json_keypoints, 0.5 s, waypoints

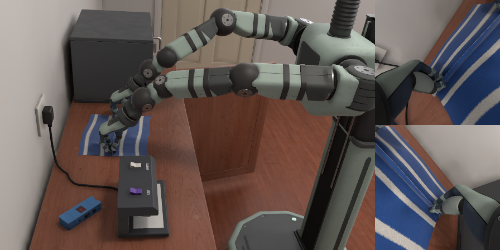R 703 -119 815, 1 -1 -100, 99 -11 1, 0, tips 12 33 106, 14 43 106, 4 42 106, -11 38 102. L 723 67 813, 0 0 -100, -99 13 0, 0, tips 13 -32 105, 19 -42 105, 3 -41 106, -10 -38 103. Camera 657 1103 1512, -13 -85 -51, -99 11 8
{"right": {"points": [701.5, -118.1, 934.9, 692.8, -117.8, 814.8, 712.6, -120.1, 815.0], "thumb": [11.7, 33.4, 106.0], "index": [14.3, 43.3, 105.6], "middle": [3.9, 41.7, 105.7], "ring": [-10.5, 38.5, 101.7]}, "left": {"points": [722.7, 66.7, 933.3, 712.7, 68.3, 813.3, 732.5, 65.8, 813.3], "thumb": [12.7, -31.6, 104.7], "index": [18.6, -42.1, 105.5], "middle": [3.2, -40.6, 105.8], "ring": [-10.5, -38.4, 102.6]}}

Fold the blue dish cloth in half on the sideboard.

{"right": {"points": [689.7, -117.5, 1001.9, 690.7, -118.3, 881.5, 710.5, -120.4, 883.3], "thumb": [14.2, 53.6, 99.1], "index": [16.1, 30.7, 100.7], "middle": [4.2, 36.2, 102.8], "ring": [-10.5, 38.3, 101.6]}, "left": {"points": [706.2, 70.6, 1000.9, 706.1, 71.0, 880.5, 725.9, 68.8, 882.1], "thumb": [13.9, -46.6, 99.1], "index": [16.6, -32.8, 101.4], "middle": [3.8, -35.6, 102.6], "ring": [-10.4, -39.0, 102.5]}}
